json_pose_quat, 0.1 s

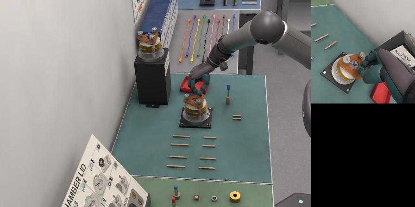R 557 -82 123, 0 0 -100, 98 22 0, 0, tips 27 51 118, 22 55 124, 5 58 124, -10 42 56, -22 42 51. Base. Camera 309 1378 1180, 23 -77 -60, -97 -23 -8
{"arm": {"position": [0.557, -0.082, 0.123], "rotation": [0.000, 0.624, 0.781, 0.003], "gripper": 0.000, "thumb": [0.027, 0.051, 0.118], "index": [0.022, 0.055, 0.124], "middle": [0.005, 0.058, 0.124], "ring": [-0.010, 0.042, 0.056], "little": [-0.022, 0.042, 0.051]}, "base": [0.000, 0.000, 0.000]}

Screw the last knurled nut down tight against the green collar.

{"arm": {"position": [0.555, -0.085, 0.124], "rotation": [0.000, 0.626, 0.780, 0.001], "gripper": 0.006, "thumb": [0.018, 0.033, 0.124], "index": [0.023, 0.059, 0.125], "middle": [0.005, 0.062, 0.125], "ring": [-0.011, 0.042, 0.056], "little": [-0.021, 0.041, 0.051]}, "base": [0.000, 0.000, -0.001]}
